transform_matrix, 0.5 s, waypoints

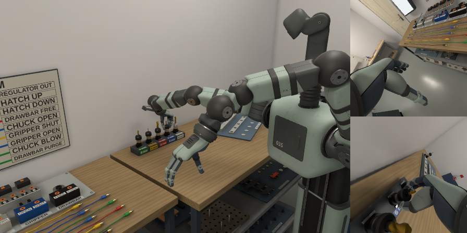R 285 -743 946, -2 1 -100, -91 -42 1, 29, tips 11 18 104, 20 60 105, 5 59 105, -9 36 47. L 570 71 1155, 0 0 -100, -100 0 0, 81, tips 13 10 103, 18 -89 104, 3 -89 105, -11 -90 102. Base. Camera 872 690 1579, -38 -86 -35, -91 42 -3
right matrix: 0.420 -0.907 -0.016 0.285 -0.907 -0.421 0.009 -0.743 -0.014 0.010 -1.000 0.946; gripper: 0.029; thumb: 0.011 0.018 0.104; index: 0.020 0.060 0.105; middle: 0.005 0.059 0.105; ring: -0.009 0.036 0.047
left matrix: 0.000 -1.000 -0.002 0.570 -1.000 0.000 0.000 0.071 0.000 0.002 -1.000 1.155; gripper: 0.081; thumb: 0.013 0.010 0.103; index: 0.018 -0.089 0.104; middle: 0.003 -0.089 0.105; ring: -0.011 -0.090 0.102
base: 0.000 0.000 0.000

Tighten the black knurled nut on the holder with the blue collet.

right matrix: 0.397 -0.918 -0.014 0.286 -0.917 -0.398 0.013 -0.743 -0.017 0.008 -1.000 0.946; gripper: 0.038; thumb: 0.012 0.012 0.105; index: 0.020 0.065 0.105; middle: 0.005 0.064 0.105; ring: -0.009 0.036 0.048
left matrix: 0.001 -1.000 -0.003 0.570 -1.000 -0.001 0.000 0.071 0.000 0.003 -1.000 1.155
